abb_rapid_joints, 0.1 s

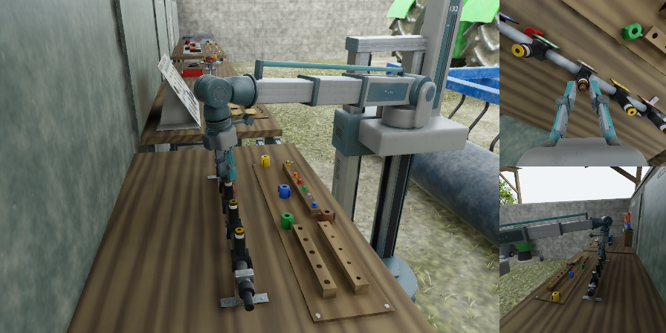R joints 64 97 181 181 -1 -106 -7, 385 -705 161, -8 13 -99, 85 53 0, 24. Torso joints 651. Camera 1237 -783 568, -90 15 -41, 16 99 -1
MoveAbsJ [64.3,97.3,180.9,180.9,-1.2,-106.1,-6.6], vmax, fine, tool0;
g_MoveTo 24.5;
Set_torso [651.0];

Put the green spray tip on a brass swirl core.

MoveAbsJ [64.3,97.8,180.7,180.7,-1.2,-106.5,-6.6], vmax, fine, tool0;
